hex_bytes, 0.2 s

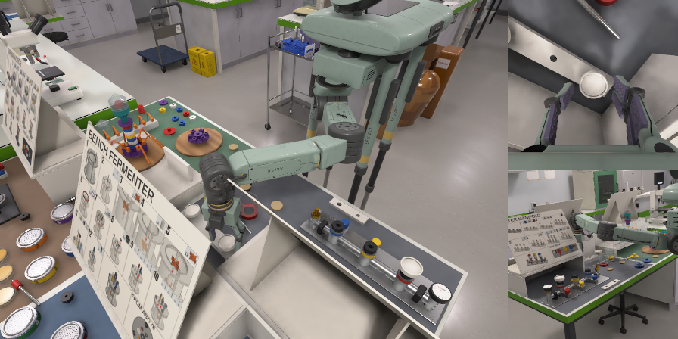R -92 659 458, 0 100 0, 97 0 -26, 66. Base. Camera 729, -1 66 75, 100 2 0

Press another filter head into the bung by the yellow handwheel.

803801874800800800729800800800
